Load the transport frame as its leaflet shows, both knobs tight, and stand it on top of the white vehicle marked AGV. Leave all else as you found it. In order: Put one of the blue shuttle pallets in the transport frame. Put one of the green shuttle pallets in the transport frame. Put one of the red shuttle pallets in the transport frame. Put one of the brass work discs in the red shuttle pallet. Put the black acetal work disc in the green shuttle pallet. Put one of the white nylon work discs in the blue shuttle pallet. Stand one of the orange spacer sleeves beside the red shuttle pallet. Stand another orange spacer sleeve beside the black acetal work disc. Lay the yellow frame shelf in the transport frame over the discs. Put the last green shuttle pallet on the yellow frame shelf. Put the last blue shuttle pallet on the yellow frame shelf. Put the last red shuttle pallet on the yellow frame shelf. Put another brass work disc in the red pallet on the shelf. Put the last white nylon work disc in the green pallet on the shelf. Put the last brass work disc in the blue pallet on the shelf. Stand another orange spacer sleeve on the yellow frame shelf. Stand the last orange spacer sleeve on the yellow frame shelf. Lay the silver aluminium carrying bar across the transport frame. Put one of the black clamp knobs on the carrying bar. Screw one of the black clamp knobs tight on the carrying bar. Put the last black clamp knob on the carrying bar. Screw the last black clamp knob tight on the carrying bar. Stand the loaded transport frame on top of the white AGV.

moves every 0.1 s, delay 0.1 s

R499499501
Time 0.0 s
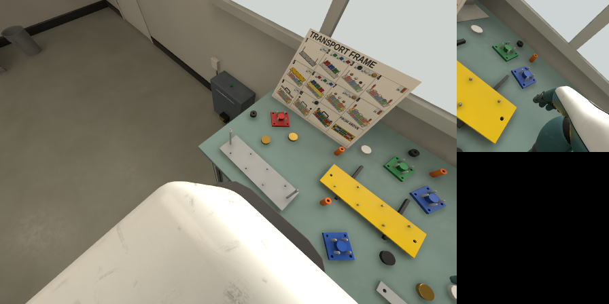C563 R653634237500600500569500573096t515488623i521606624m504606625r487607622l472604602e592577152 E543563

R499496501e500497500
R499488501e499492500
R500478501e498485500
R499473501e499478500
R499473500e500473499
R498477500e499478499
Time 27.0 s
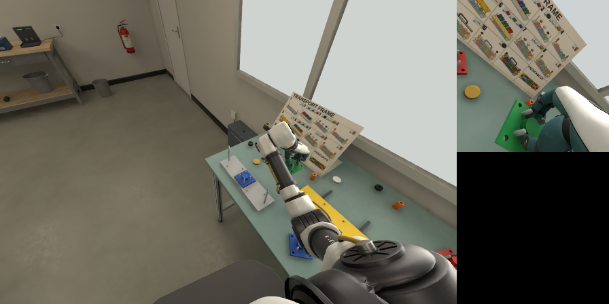C545 R565644375506599490587499550023t515528624i523566625m506566625r490543556l478542551e553624292 E478545

R442509481500498500500
R447521480
R454532480499499500500
R463541481499499501500
R471543484
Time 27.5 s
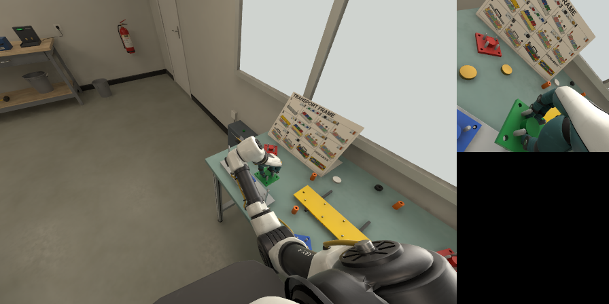C545 R540657366507599489585500552023t515528624i523566625m506566625r490543556l478542551e532630282 E478545

R479538487500499500500
R485526490
R492513494
R497503497
R499498499
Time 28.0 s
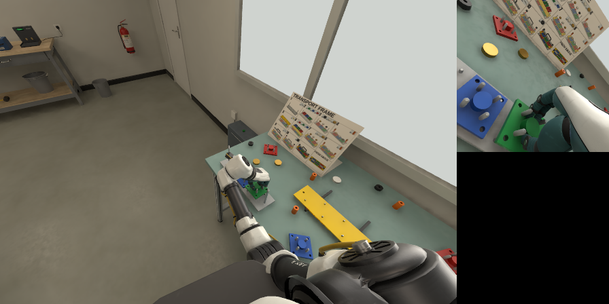C545 R534669362507599489585500553023t515528624i523566625m506566625r490543556l478542551e527631276 E478545

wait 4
R500498499
hold
hold
hold
R499505499501502500500
R499512498502503500500
R499512497502502500500
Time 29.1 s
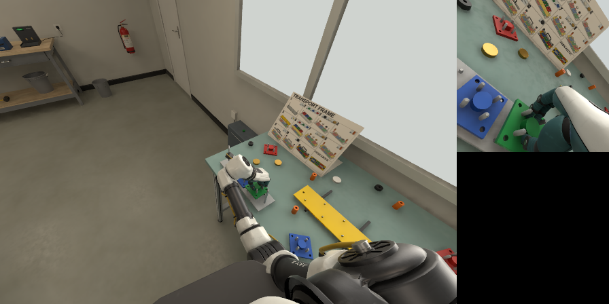C545 R534671362506599490586500551023t515528624i523566625m506566625r490543556l478542551e527632275 E478545

R499508498
R500507499
R500507499
hold
hold
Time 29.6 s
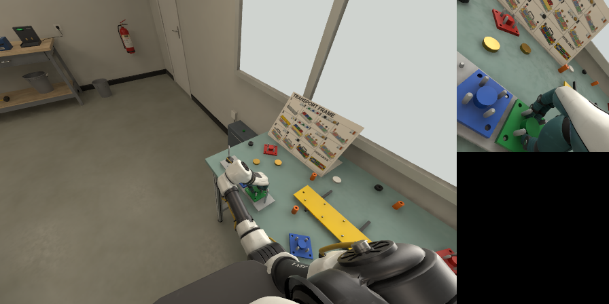C545 R534676361506599491586499550023t515528624i523566625m506566624r490543556l478542551e528632274 E478545

R499499499
Rt502520494m499489496r499501500
hold
Rt501510497i500496499m500494498
Rt500500499i500499500m501500500r501499500
Rt500498500i500502500m500502500
Rt500496500i500504500m500504500
Rt500491500i500510500m500510500r500499502l500499501
Rt500491500i500512500m500511500l501498505
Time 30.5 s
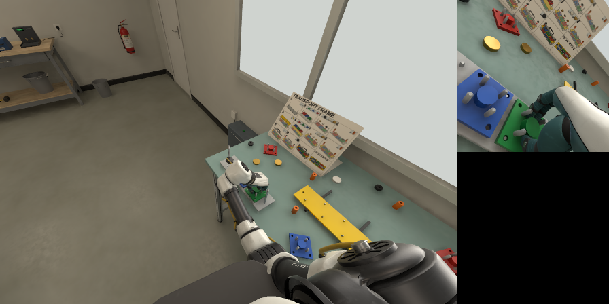C545 R534676361506599491586499550029t515525624i523568625m507569624r491542556l478542551e528632274 E478545

Ri501511500m499510500r499499506l500499504
Rt500498501i501508501m500502501r499499504l500499503
R500495500m500498501l500499504
R500489500r500500502l501499504
R507484504501498500500t500502500i500500499m500500499r500500505l501500504
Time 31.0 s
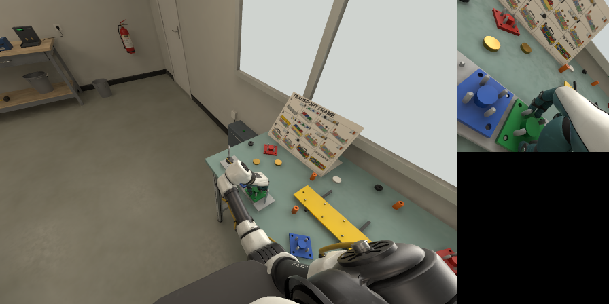C545 R534675361506599491586499550048t515517625i524582626m506577625r490541562l478539557e528632275 E478545

R518485510501495500500t500507499i500496499m500499499r500500503l501500501
R533489518501491501500t500499500i500495500m500499500r500500503l500500501
R545492525501487501500t500500499i500499501m500500501r500500501
R550494529502486502500t500496500i500497500
R550495530502486502500
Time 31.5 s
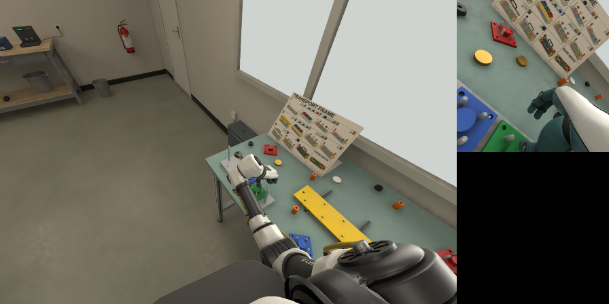C545 R549670370506600494578499562044t515519624i524579626m506577625r490540566l478539560e544631280 E478545

R543495525502487502500
R536496520502489501500
R523497512501493500500
R510497505
hold
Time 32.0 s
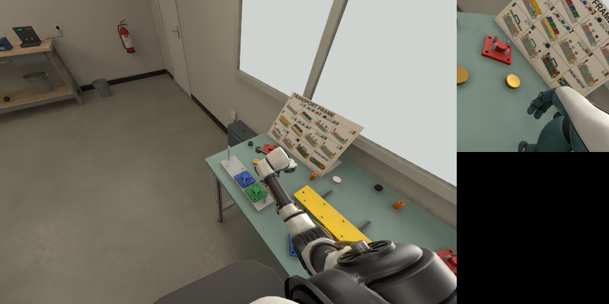C545 R566669381505600496566500575044t515517624i524576625m506577626r490540566l478539560e559627284 E478545

R499498499
hold
hold
hold
B503499504
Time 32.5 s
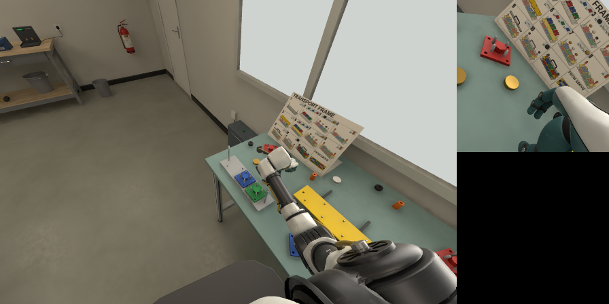C545 R566669381505600497566499575044t515517624i524576625m506577626r490540566l478539560e559627284 E478545

B512497514
B523495528
B532493540
B537492546
B536492544
